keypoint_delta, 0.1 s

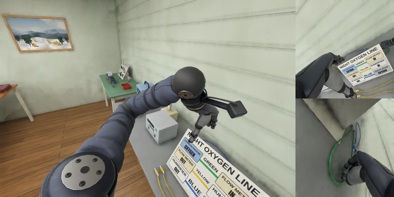R 575 776 178, 45 88 13, -28 0 96, 0, tips 15 38 124, 16 56 125, 7 44 74, -10 41 66, -22 39 59. L 187 292 305, 0 100 0, -82 0 -57, 96, tips 15 12 123, 21 -106 124, 4 -106 125, -13 -107 122, -28 -104 102. Base. Head 55 28. Camera 796, 0 47 88, 100 0 0

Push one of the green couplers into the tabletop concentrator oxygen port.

R502501496501500496499500505t500500500i501499500m500500500r500500500l500500500 L500500500
